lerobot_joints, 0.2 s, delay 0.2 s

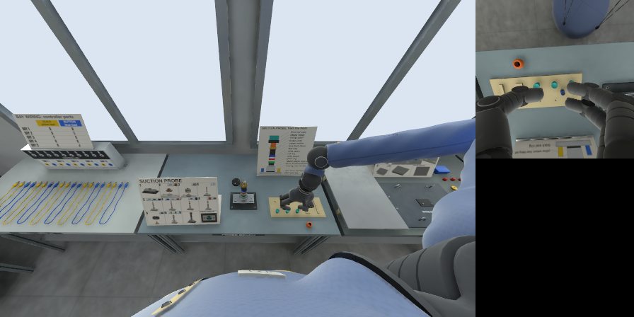R joints 86 65 -124 131 -61 -24 76, 449 -367 150, 0 1 -100, 28 96 1, 36, tips 0 -30 159, 15 29 160, -15 29 160. Torso joints 936. Base. Head -9 48. Camera 133 -22 950, 66 -10 -75, -16 -99 0
{"j1.pos": 86.5, "j2.pos": 65.1, "j3.pos": -123.6, "j4.pos": 130.7, "j5.pos": -61.1, "j6.pos": -24.2, "j7.pos": 76.1, "grip.pos": 24, "thumb_x.pos": 0.0, "thumb_y.pos": -29.8, "thumb_z.pos": 159.0, "index_x.pos": 15.2, "index_y.pos": 28.7, "index_z.pos": 160.2, "middle_x.pos": -15.2, "middle_y.pos": 29.0, "middle_z.pos": 160.5, "t1.pos": 936.1, "forward.pos": 0.0, "left.pos": 0.0, "turn_left.pos": 0.0, "pan.pos": -9.0, "tilt.pos": 48.1}

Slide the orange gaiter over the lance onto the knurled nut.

{"j1.pos": 83.0, "j2.pos": 74.3, "j3.pos": -127.9, "j4.pos": 127.7, "j5.pos": -52.6, "j6.pos": -27.2, "j7.pos": 60.3, "grip.pos": 24, "thumb_x.pos": 0.0, "thumb_y.pos": -29.7, "thumb_z.pos": 159.0, "index_x.pos": 15.2, "index_y.pos": 28.6, "index_z.pos": 160.2, "middle_x.pos": -15.2, "middle_y.pos": 29.3, "middle_z.pos": 160.5, "t1.pos": 932.9, "forward.pos": 0.0, "left.pos": 0.0, "turn_left.pos": 0.0, "pan.pos": -8.9, "tilt.pos": 48.1}
